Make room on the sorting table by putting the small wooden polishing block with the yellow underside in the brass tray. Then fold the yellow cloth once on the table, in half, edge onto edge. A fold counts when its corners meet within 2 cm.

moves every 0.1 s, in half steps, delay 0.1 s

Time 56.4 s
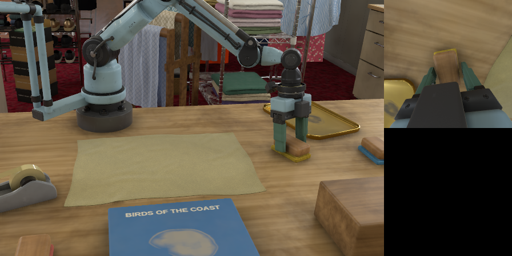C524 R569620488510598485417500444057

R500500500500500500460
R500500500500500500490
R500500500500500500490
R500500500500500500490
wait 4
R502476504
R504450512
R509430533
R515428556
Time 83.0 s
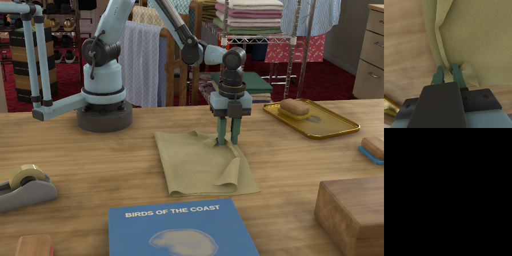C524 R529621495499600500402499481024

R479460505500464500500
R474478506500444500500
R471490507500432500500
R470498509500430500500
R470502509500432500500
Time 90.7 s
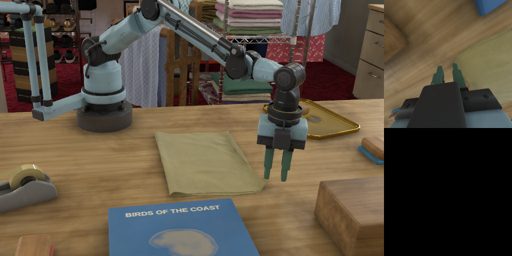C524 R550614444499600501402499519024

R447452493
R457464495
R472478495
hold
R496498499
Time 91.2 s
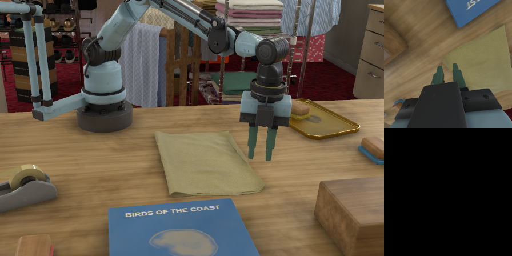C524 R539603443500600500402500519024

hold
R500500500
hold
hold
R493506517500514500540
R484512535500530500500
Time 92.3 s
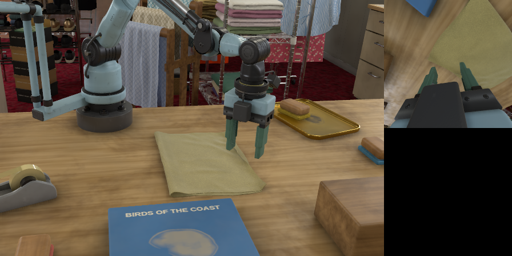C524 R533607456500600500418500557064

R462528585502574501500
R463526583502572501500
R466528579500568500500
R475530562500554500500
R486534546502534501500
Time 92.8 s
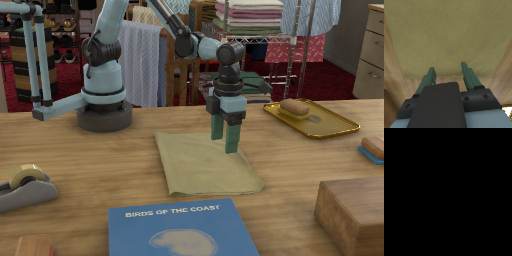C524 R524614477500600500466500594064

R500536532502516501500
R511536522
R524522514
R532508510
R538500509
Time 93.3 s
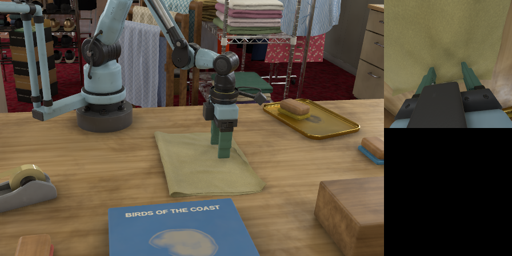C524 R523622485500600500482500598064

R536502507
R536504507
R534504506
R537502506
R537498506
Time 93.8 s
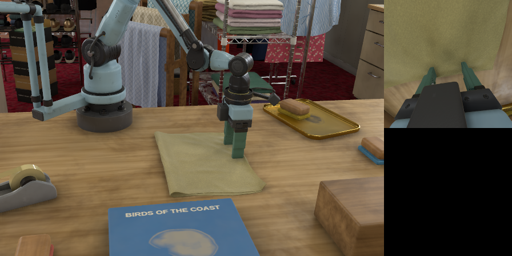C524 R532623487500600500481500598064

R532486502
R526470494
R514458476
R503454456
R490462436
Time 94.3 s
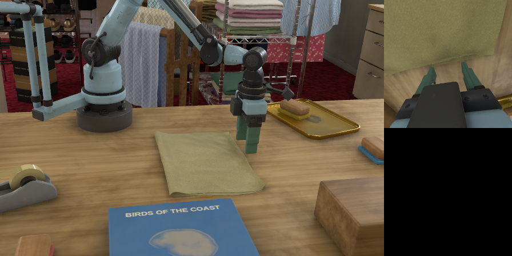C524 R540618486500600500481500598064

R486474425
R486484432
R488488446
R494494469
R497498486
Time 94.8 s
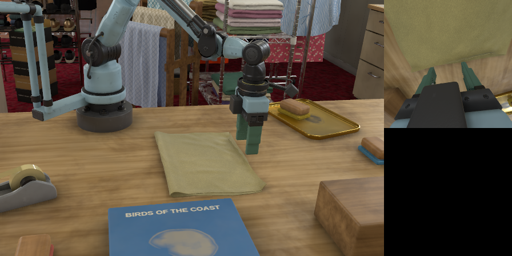C524 R537611470500600501481499598064

R501500496
hold
hold
hold
R483502486500500500460
R464502468
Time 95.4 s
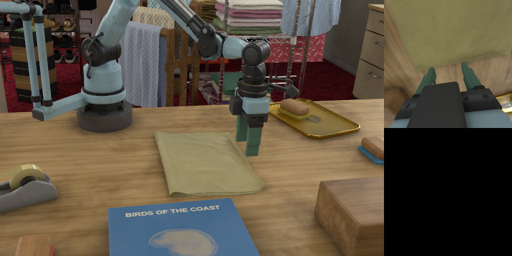C524 R537611468500600500481500598064

R439504447
R423506431
R408508418
R405506416
R408506421
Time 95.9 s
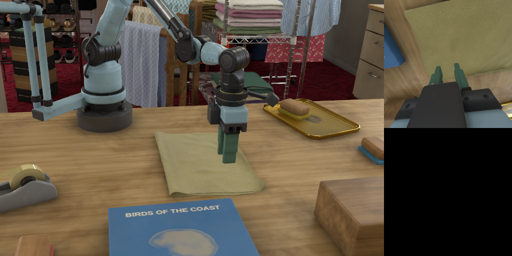C524 R522612455500600501481500598025

R418506428
R440506445
R460502463
R481500482
R491500492
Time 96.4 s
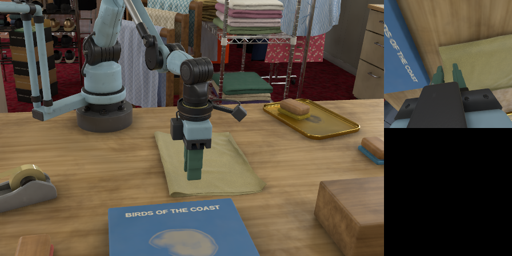C524 R504614440500600501481499598024

hold
hold
hold
R497510501500500500504
R494520501
R493526503
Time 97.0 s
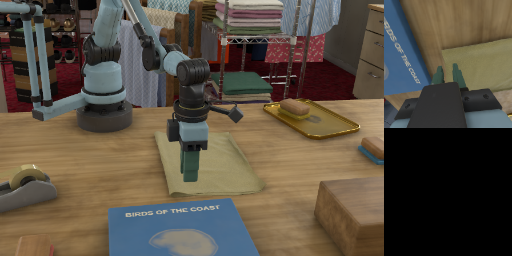C524 R503614439500600500481500598024

R493526503
R492526502
R493524500
R496520499
R497514501
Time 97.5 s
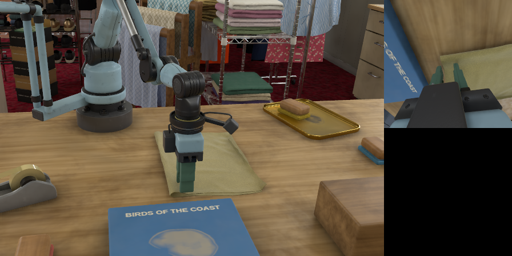C524 R501620439500600500481500598028

R499512502
R500510500
hold
hold
hold
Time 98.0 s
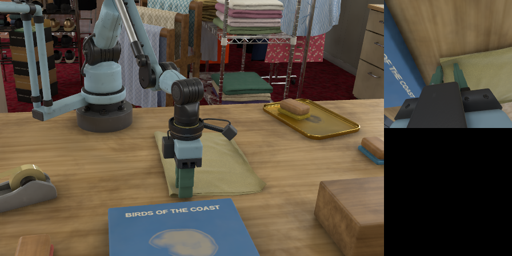C524 R501623439500600500481500598028

R500500500500500500497
hold
hold
R500500500500500500497
hold
R500500500500500500497
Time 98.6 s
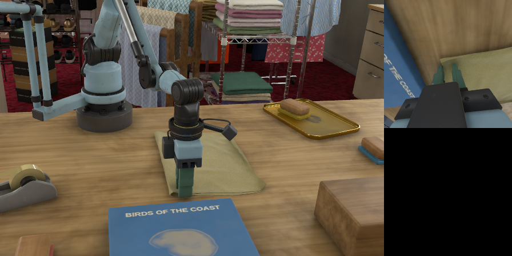C524 R501623439500600500481500598023

hold
R500500500500500500497
hold
R500500500500500500497
hold
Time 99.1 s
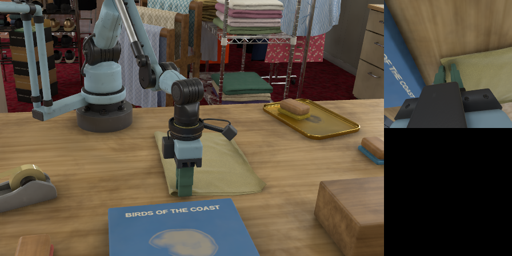C524 R501623439500600500481500598017

R500500500500500500497
hold
R500500500500500500497
hold
R500500500500500500497
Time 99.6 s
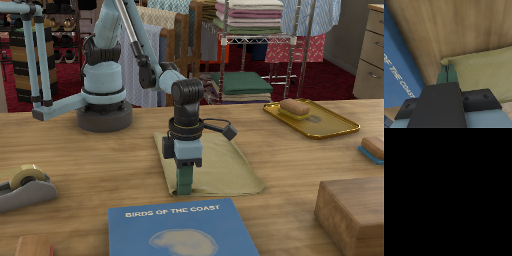C524 R501623439500600500481500598006

hold
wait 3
R496496499
R491494499
R489492498
R489494498
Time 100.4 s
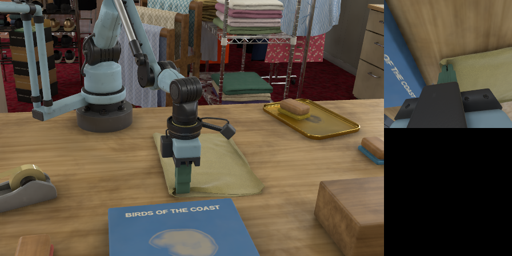C524 R500623439500600500481500598003

hold
R496498499
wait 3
R500500500500500500521
hold
hold
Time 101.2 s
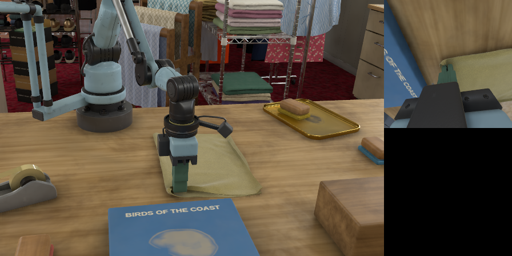C524 R499622439500600500481500598003

hold
hold
hold
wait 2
R502474501
R505450503
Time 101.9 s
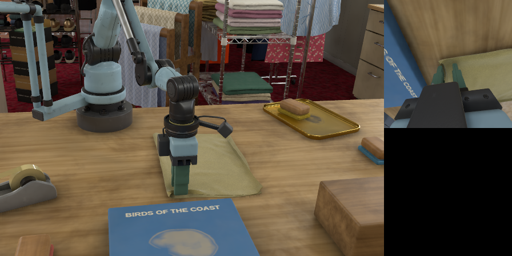C524 R499622439500600500481500598024

R519434518
R540438537
R563446560
R582458575
R589464582
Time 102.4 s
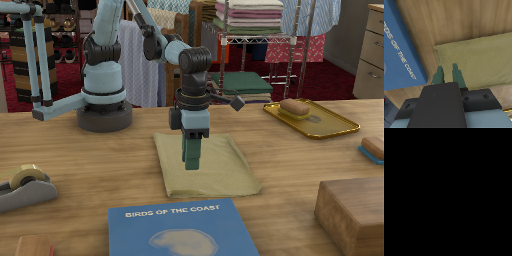C524 R504609443500600500481500598024

R591466583
R584468579
R577472572
R558478554
R539486536
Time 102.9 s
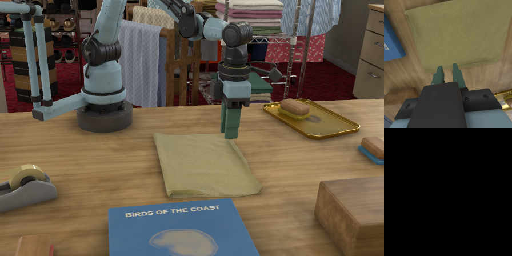C524 R527600465500600500481500598024

R521492519
hold
hold
R500500500
hold
hold
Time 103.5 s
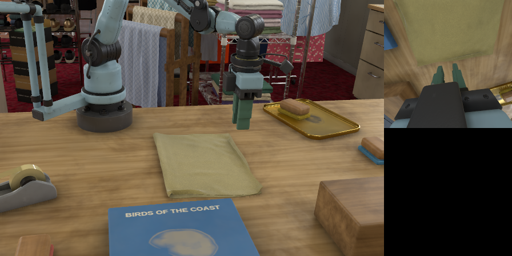C524 R532598470500600500481500598024

R500500500500500500540
R500500500500500500540
R500500500500500500540
R500500500500500500540
R500500500500500500540
R500500500500500500540
R500500500500500500536
hold
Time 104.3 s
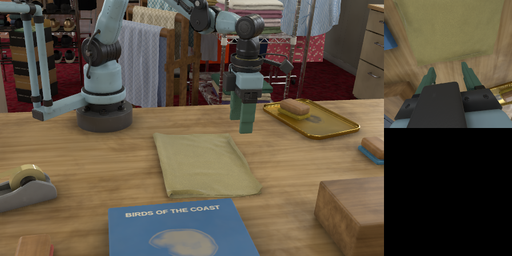C524 R532598470500600500481500598072

hold
hold
hold
hold
hold
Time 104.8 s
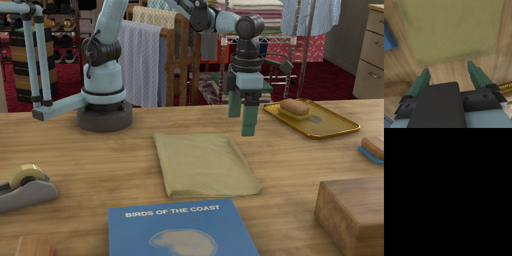C524 R532598470500600500481500598094

hold
hold
hold
hold
hold
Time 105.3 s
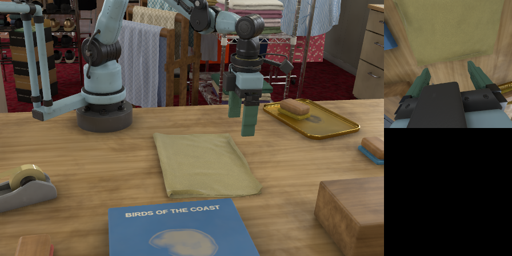C524 R532598470500600500481500598094

done
